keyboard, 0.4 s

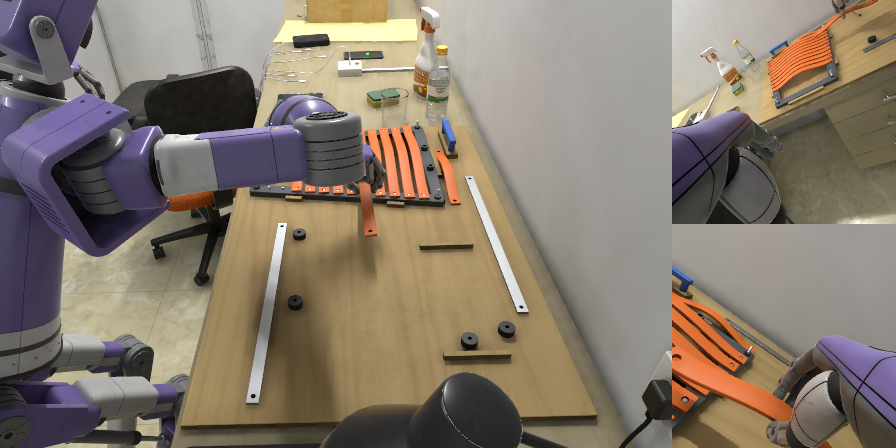R 43 600 912, 26 97 1, 97 -26 2, 19, tips 15 30 124, 23 64 125, 6 64 125, -10 37 62. L -629 494 1129, 0 100 0, -95 0 -30, 96, tips 15 12 123, 21 -106 124, 4 -106 125, -13 -107 122. Base. Camera 1479, -2 61 79, 100 3 0

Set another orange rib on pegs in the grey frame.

R> a63 w71 l1 x15
